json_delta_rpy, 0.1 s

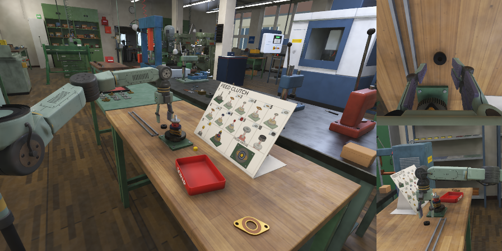R 783 342 919, 0 -1 -100, 100 6 0, 56. Base. Camera 406 -575 1304, 46 80 -39, 87 -49 4

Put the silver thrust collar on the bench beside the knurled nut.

{"arm": {"position": {"x": -1.2, "y": -16.3, "z": 15.7}}}
